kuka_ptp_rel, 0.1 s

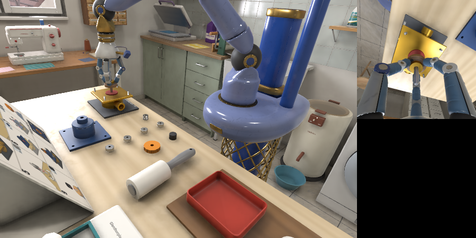R joints 40 35 -3 85 2 60 -36, 449 -347 116, 0 0 -100, 99 -12 0, 33, tips 0 -23 147, 22 12 147, -22 12 147. Torso joints 558. Base. Camera 801 448 410, -60 -64 -48, -75 65 6

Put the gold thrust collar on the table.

PTP_REL {A1 -0.05, A2 -0.23, A3 -0.01, A4 -0.14, A5 -0.01, A6 0.37, A7 0.05}
GRIP(18.6)
